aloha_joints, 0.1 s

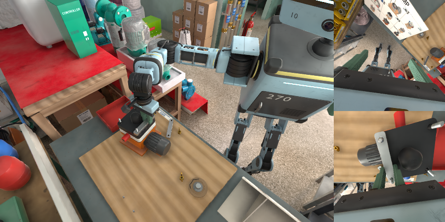R joints 110 98 -80 102 92 -98 22, 340 -591 176, 0 0 -100, -30 -95 0, 21. L joints 150 0 -81 59 121 -115 69, 431 -20 479, 0 0 -100, 0 -100 0, 110. Torso joints 447. Base. Camera 782 -348 772, -64 -22 -74, -28 96 -3
[2.620, 0.004, -1.416, 1.026, 2.113, -2.009, 1.201, 1.00, 1.920, 1.706, -1.391, 1.783, 1.605, -1.717, 0.388, 0.19, 0.447, 0.000, 0.000, 0.000]

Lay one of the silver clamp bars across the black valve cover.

[2.621, 0.002, -1.416, 1.023, 2.113, -2.010, 1.200, 1.00, 1.917, 1.710, -1.396, 1.787, 1.607, -1.707, 0.390, 0.00, 0.446, 0.000, 0.000, 0.000]
